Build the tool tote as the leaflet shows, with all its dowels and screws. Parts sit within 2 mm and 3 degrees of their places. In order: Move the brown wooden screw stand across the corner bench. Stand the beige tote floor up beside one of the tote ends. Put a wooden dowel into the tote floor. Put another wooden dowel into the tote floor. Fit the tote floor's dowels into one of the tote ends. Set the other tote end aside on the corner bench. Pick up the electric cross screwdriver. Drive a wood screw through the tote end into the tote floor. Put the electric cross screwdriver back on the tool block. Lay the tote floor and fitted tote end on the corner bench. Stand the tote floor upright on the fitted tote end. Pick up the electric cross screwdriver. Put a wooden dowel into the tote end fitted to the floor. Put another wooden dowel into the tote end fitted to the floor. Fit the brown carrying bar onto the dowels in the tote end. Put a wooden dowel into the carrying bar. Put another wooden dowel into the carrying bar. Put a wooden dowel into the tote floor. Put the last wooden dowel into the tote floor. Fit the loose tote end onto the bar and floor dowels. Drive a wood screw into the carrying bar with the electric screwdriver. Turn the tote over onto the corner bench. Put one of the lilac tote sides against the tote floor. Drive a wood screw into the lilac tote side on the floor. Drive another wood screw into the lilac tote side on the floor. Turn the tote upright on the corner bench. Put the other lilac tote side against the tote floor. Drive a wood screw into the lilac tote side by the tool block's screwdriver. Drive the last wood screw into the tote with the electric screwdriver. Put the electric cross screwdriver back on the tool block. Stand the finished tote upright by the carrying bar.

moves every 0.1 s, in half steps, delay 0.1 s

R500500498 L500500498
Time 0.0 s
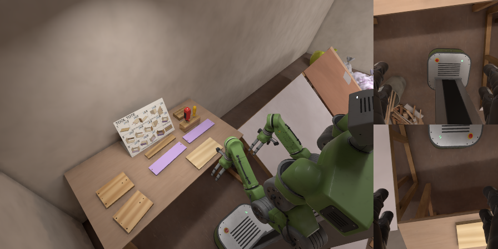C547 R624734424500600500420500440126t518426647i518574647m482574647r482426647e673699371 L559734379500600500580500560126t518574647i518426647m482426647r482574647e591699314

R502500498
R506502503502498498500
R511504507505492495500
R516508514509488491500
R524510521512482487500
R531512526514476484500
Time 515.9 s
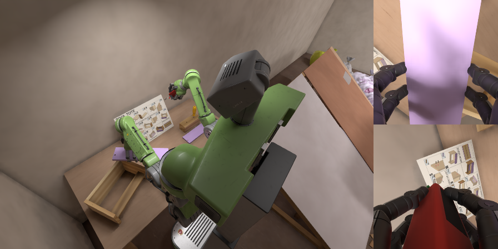C547 R478672480455576547528562427019t521484645i518519646m482516645r482484645e541681410 L425720395500600500503500400078t519549647i518455647m482455647r482549646e475668337

Ri502450464m502453463r502547464 L446504449500450500500
Ri502450464m502453463r502547464 L446506449500450500500
Ri502450464m502453463r502547464 L444508447500450500500
Ri502450464m502453463r502547464 L442512445500450500500
Ri502450464m502453463r502547464 L440518445500450500500
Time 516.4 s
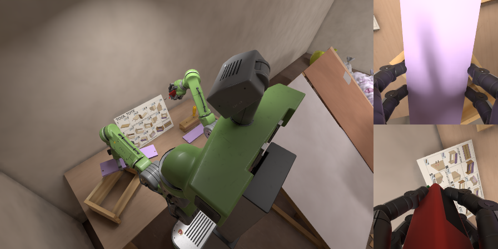C547 R478672480455576547528562427019t521484645i518519646m482516645r482484645e541681410 L409723381500600500551500414078t519549647i518455647m482455647r482549646e470666333

Ri502450464m502453463r502547464 L438524442500450502500
Ri502450464m502453463r502547464 L437534440500452502500
Ri502450464m502453463r502547464 L437542438500454502500
Ri502450464m502453463r502547464 L439550440500460500500
Ri502450464m502453463r502547464 L444556445502466502500
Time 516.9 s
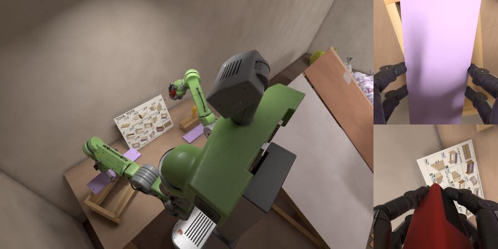C547 R478672480455576547528562427019t521484645i518519646m482516645r482484645e541681410 L392732366501600499583499444078t519549647i518455647m482455647r482549646e461668330

Ri502450464m502453463r502547464 L459546459502476502500
Ri502450464m502453463r502547464 L473532473500486502500
Ri502450464m502453463r502547464 L487514486500494502500
Ri502450464m502453463r502547464
Ri502450464m502453463r502547464
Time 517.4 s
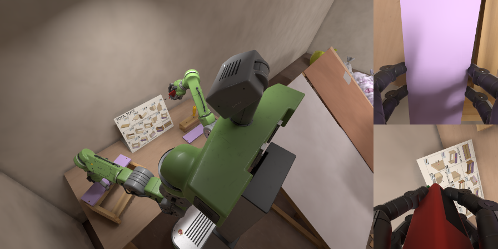C547 R478672479455576547528562427019t521484645i518519646m482516645r482484645e541681410 L383742358501600499591499458078t519549647i518455647m482455647r482549646e454671328

Ri502450464m502453463r502547464
Ri502450464m502453463r502547464
Ri502450464m502453463r502547464
Ri502450464m502453463r502547464
Ri502450464m502453463r502547464 L504498500
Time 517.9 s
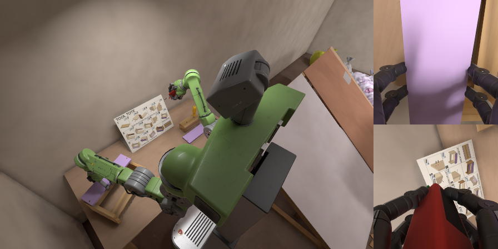C547 R478672480455576547528562427019t521484645i518519646m482516645r482484645e541681410 L384742358500600499591500458078t519549647i518455647m482455647r482549646e455671328

Ri502450464m502453463r502547464
Ri502450464m502453463r502547464
Ri502450464m502453463r502547464
Ri502450464m502453463r502547464
Ri502450464m502453463r502547464 L502498498502498500500
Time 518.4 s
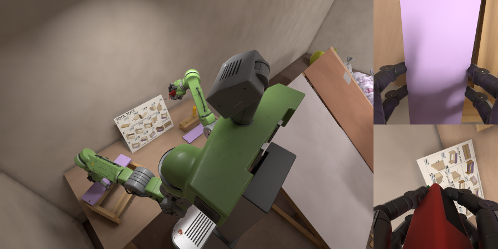C547 R478672480455576547528562427019t521484645i518519646m482516645r482484645e541681410 L384742358500600499591500457078t519549647i518455647m482455647r482549646e455671328

Ri502450464m502453463r502547464 L503506494504496500500
Ri502450464m502453463r502547464e498496502 L503512492504494498500e498516496
Ri502450464m502453463r502547464e498494502 L503516490504492498500e498522496
Ri502450465m502453463r502547464 L501512492504492500500
Ri502450465m502453463r502547464 L503510494
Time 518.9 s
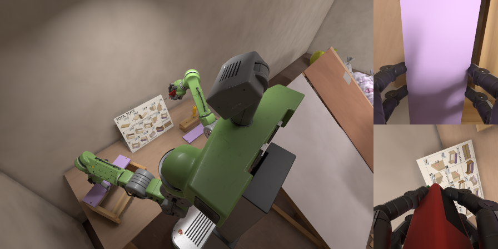C547 R478672480455576547528562427019t521484645i518519646m482516645r482484645e541681410 L384745357501600502592500462078t519549647i518455647m482455647r482549646e455674327

Ri502450465m502453463r502547464 L502506498
Ri502450464m502453463r502547464 L504506498
Ri502450464m502453463r502547464 L504504500
Ri502450465m502453463r502547464
Ri502450465m502453463r502547464
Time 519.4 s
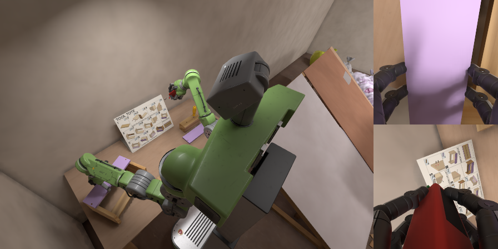C547 R478672480455576547528562427019t521484645i518519646m482516645r482484645e541680410 L384747357500600502593501463078t519549647i518455647m482455647r482549646e455675327

Ri502450465m502453463r502547464
Ri502450465m502453463r502547464
R498498496498502500500i502450465m502453463r502547464
R491500487496508502500i502450465m502453463r502547464
R477504473494516501500i502450465m502453463r502547464
R461510455490526503500i502450465m502453463r502547464
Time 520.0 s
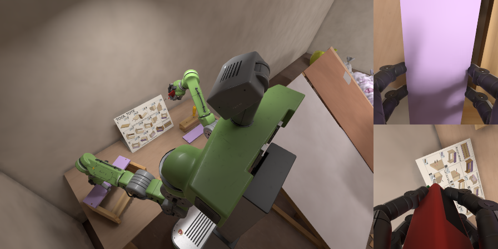C547 R477673478457577547525561424019t521484645i518519646m482516645r482484645e540680409 L384747357500600502593501463078t519549647i518455647m482455647r482549646e455675327

R448514442485534504500i502450465m502453463r502547464
R439518432481540504500i502450465m502453463r502547464
R434520430479542506500i502450465m502453463r502547464
R432520430479544506500i502450465m502453463r502547464
R433520432479544506500i502450465m502453463r502547464
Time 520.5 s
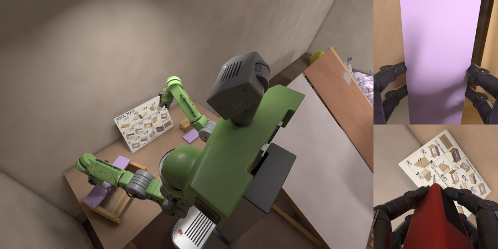C547 R462678463470582548496549413019t521484645i518519646m482516645r482484645e533677404 L384747357500600502593501463078t519549647i518455647m482455647r482549646e455675327

R433520432479544506500i502450465m502453463r502547464
R433520432479544506500i502450465m502453463r502547464e445464488
R432518430479544506500i502450465m502453463r502547464e439464489
R432518430479544506500i502450465m502453463r502547464e439460489 Le498508502
R434520430479544506500i502450465m502453463r502547464
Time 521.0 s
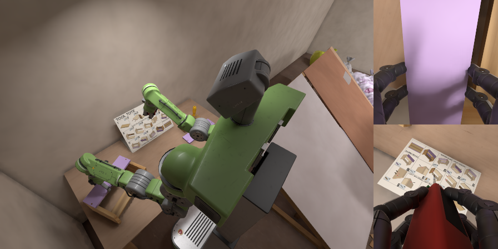C547 R444684445485590542459532415019t521484645i518519646m482516645r482484645e519668400 L384747357500600502593500463078t519549647i518455647m482455647r482549646e455674327

R433520432479544508500i502450465m502453463r502547464
R433516432479544508500i502450465m502453463r502547464
R435516432479544508500i502450465m502453463r502547464
R435518432479544508500i502450464m502453462r502547463
R435520432479544508500i502450464m502453462r502548463
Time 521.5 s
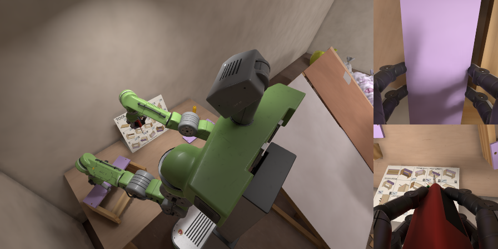C547 R428689429494595530430518431019t521484645i518519646m482516645r482484645e504655396 L384747357500600502593501463078t519549647i518455647m482455646r482549646e455676327

R435520434479544508500i502450465m502453463r502548464e436468493 Le498500500
R435518436479544508500i502450465m502453463r502548464e434480492 Le498498500
R435518436479542508500i502450464m502453462r502548463e436480493 Le498498500
R437516436481542508500i502450464m502453462r502548463
R442518441481540508500i502450464m502453462r502548463
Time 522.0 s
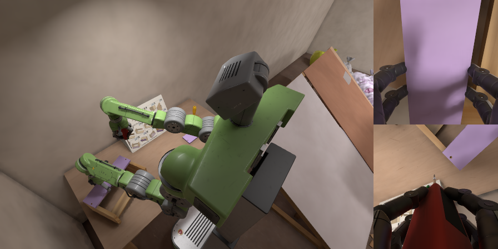C547 R409696409500599513406504466019t521484645i518519646m482516645r482484645e488646394 L384747357500600502593501463078t519549647i518455647m482455646r482549646e455675327

R451514450485534508500i502450464m502453462r502548463
R468508466489524507500i502450464m502453462r502548463
R482502480493512505500i502450464m502453462r502548463
R495500493496504504500i502450464m502453462r502548463
Ri502450464m502453462r502548463
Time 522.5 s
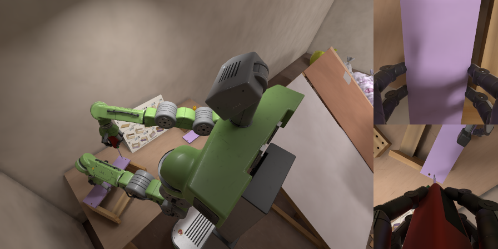C547 R399700399499600503401499487019t521484645i518519646m482516645r482484645e478635391 L384747357500600502593501463078t519549647i518455647m482455646r482549646e455675327

Ri502450464m502453462r502548463
Ri502450464m502453462r502548463
Ri502450464m502453462r502548463
Ri502450464m502453462r502548463
R512496501i502450464m502453462r502548463
R518498502500502502500i502450464m502453462r502548463
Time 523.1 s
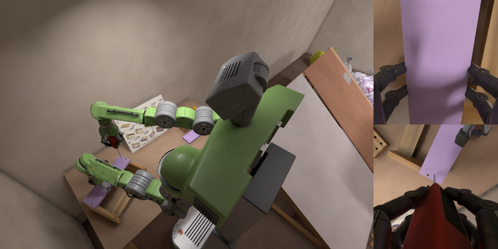C547 R399700399498600503401498487019t521484645i518518646m482516645r482484645e478635392 L384747357500600502593501463078t519549647i518455647m482455646r482549646e455675327

R524502503i502450464m502453462r502548463
R526504503i502450465m502453462r502548463
R524502503i502450465m502453462r502548463
R522502503502500500500i502450465m502453462r502548463
R516500500i502450464m502453462r502548463
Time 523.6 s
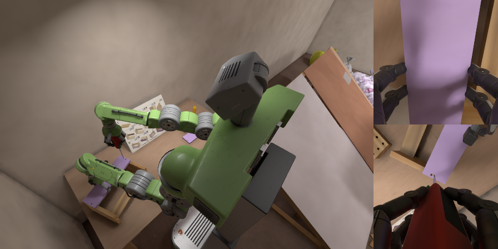C547 R403701400497600503401497488019t521484645i518519646m482516645r482484645e483640392 L384747357500600502593501463078t519549647i518455647m482455646r482549646e455675327

R510498499i502450465m502453462r502548463
Ri502450465m502453462r502548463
Ri502450465m502453462r502548463
Ri502450465m502453462r502548463
Ri502450465m502453462r502548463
R508496501i502450465m502453462r502548463
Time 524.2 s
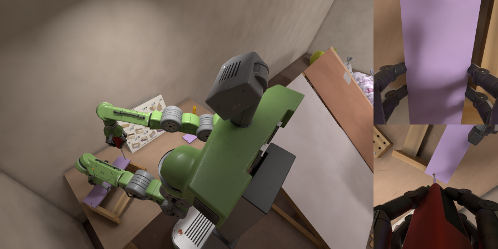C547 R404701400497600503401497488019t521484645i518519646m482516645r482484645e484642392 L384747357500600502593501463078t519549647i518455647m482455646r482549646e455675327

R510496503i502450465m502453462r502548463
R510496503i502450465m502453462r502548463
Ri502450465m502453462r502548463
Ri502450465m502453462r502548463
Ri502450465m502453462r502548463
Ri502450465m502453462r502548463
R504496498i502450465m502453462r502548463
R502496498500500498500i502450465m502453462r502548463
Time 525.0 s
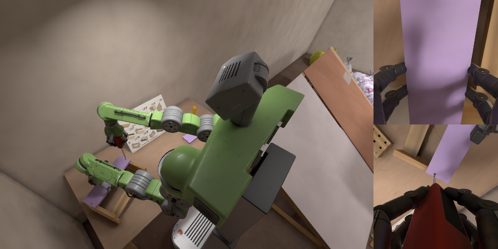C547 R405701400497600503401497488019t521484645i518519646m482516645r482484645e485642392 L384747357500600502593501463078t519549647i518455647m482455646r482549646e455675327

R500496496i502450465m502453462r502548463e490502501 Le498500500
Ri502450465m502453462r502548463e492506501
R502498496i502450465m502453462r502548463
Ri502450465m502453462r502548463
Ri502450465m502453462r502548463
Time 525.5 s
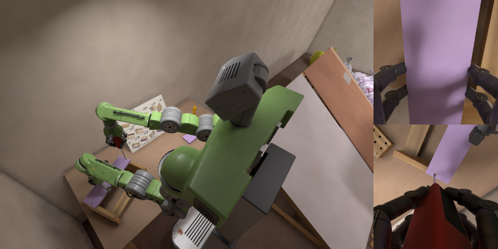C547 R404701400498600503401498488019t521484645i518519646m482516645r482484645e483643392 L384747357500600502593501463078t519549647i518455647m482455646r482549646e455675327

Ri502450465m502453462r502548463
R506496501i502450465m502453462r502548463
R506500503498500500500i502450465m502453462r502548463
R504504502i502450465m502453462r502548463
R504508502i502450465m502453462r502548463
R504508502500500502500i502450465m502453462r502548463
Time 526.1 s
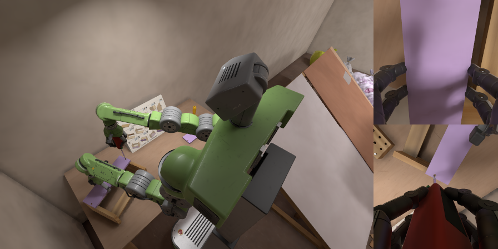C547 R404702400498600503401499488019t521484645i518519646m482516645r482484645e483643392 L384747357500600502593501463078t519549647i518455647m482455646r482549646e455675327

R506510501i502450465m502453462r502548463
R504510500i502450465m502453462r502548463
Ri502450465m502453462r502548463
R504500500i502450465m502453462r502548463
Ri502450465m502453462r502548463
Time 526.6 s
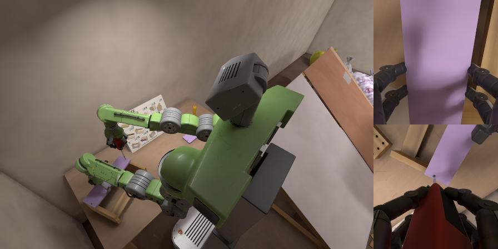C547 R404705400498600503401498488019t521484645i518519646m482516645r482484645e483645392 L384747357500600502593501463078t519549647i518455647m482455646r482549646e455675327

R506498499i502450465m502453462r502548463
Ri502450465m502453462r502548463
Ri502450465m502453462r502548463
R506500501i502450465m502453462r502548463 L504502498
R506506501i502450465m502453462r502548463
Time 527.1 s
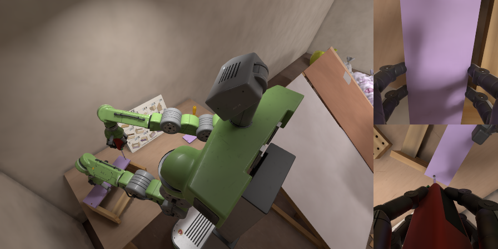C547 R404705400498600503401498488019t521484645i518519646m482516645r482484645e483645392 L384747357500600502593501463078t519549647i518455647m482455646r482549646e455675327

R506512501i502450465m502453462r502548463
R508512501i502450465m502453462r502548463
R508510501i502450465m502453462r502548463 L502502498
R510516499i502450465m502453462r502548463 L502502500
R510518499i502450465m502453462r502548463
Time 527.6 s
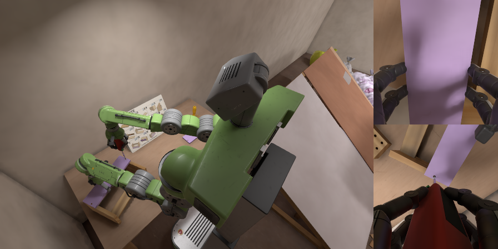C547 R404707400497600503401497488019t521484645i518519646m482516645r482484645e484647392 L384747357500600502593501463078t519549647i518455647m482455646r482549646e455675327

R510520501i502450465m502453462r502548463
Ri502450465m502453462r502548463
Ri502450465m502453462r502548463
R506520501i502450465m502453462r502548463
Ri502450465m502453462r502548463
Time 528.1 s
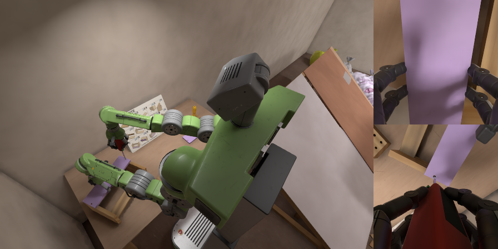C547 R405707400496600503401496488019t521484645i518519646m482516645r482484645e484648392 L384747357500600502593501463078t519549647i518455647m482455646r482549646e455675327

R508520499i502450465m502453462r502548463
Ri502450465m502453462r502548463
R508520501i502450465m502453462r502548463
R508520501i502450465m502453462r502548463
Ri502450465m502453462r502548463
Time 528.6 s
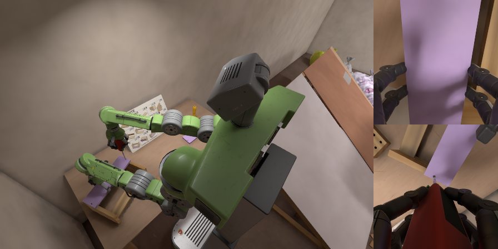C547 R405708400496600503401496487019t521484645i518519646m482516645r482484645e484648392 L384747357500600502593501463078t519549647i518455647m482455646r482549646e455675327

Ri502450465m502453462r502548463
R508520499i502450465m502453462r502548463
Ri502450465m502453462r502548463
Ri502450465m502453462r502548463
R508520501i502450465m502453462r502548463
